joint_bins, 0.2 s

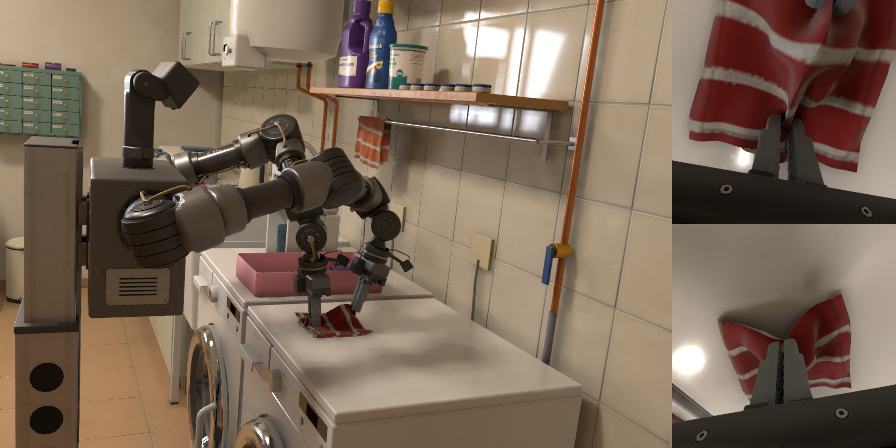R joints 109 -11 -129 56 -72 53 -27, 562 -29 898, -28 1 -96, 0 -100 -1, 3. L joints 116 -8 -119 103 -54 12 21, 460 -27 866, 12 -1 -99, 1 -100 1, 9. Torso joints 636. Base. Camera -46 -1429 1375, 35 92 -18, 94 -34 8

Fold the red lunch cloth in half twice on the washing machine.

128 129 130 130 128 124 130 0 128 128 128 128 128 128 128 13 128 128 128 128
